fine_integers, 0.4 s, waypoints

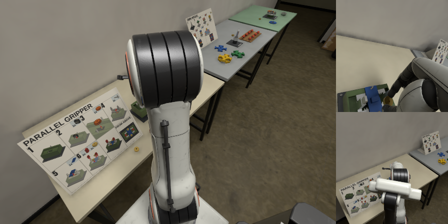R 542 -338 155, 4 -2 -100, 70 -71 4, 9, tips 22 44 176, 22 84 178, 10 64 89, -15 61 79, -31 60 72. Base. Camera -6 97 756, 45 -50 -74, -74 -67 0
54225,-33765,15493,28727,11822,394,886,2193,4399,17614,2235,8433,17765,963,6397,8902,-1455,6110,7892,-3123,5979,7189,0,0,0

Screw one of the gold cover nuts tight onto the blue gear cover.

59026,-33204,13812,29763,8742,357,0,2293,5623,17325,2385,7399,17441,950,6327,8874,-1493,6163,7856,-3054,5969,7185,-3,-6,0
